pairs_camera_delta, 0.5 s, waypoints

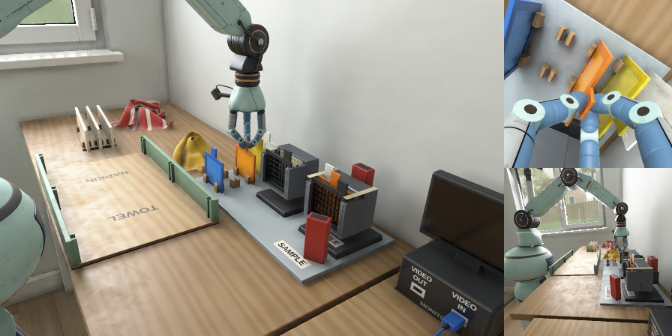R -14 -64 993, -2 91 41, 85 -20 49, 1, tips 0 -9 146, 5 5 145, -6 5 145. Base. Camera 462, 2 -91 -41

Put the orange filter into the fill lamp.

position x=+0 y=-22 z=-10 grip=+23 thumb thumb_x=+0 thumb_y=+24 thumb_z=-17 index index_x=-24 index_y=-18 index_z=-22 middle middle_x=+23 middle_y=-18 middle_z=-22 | base forward=+0 left=+0 turn_left=+0.0
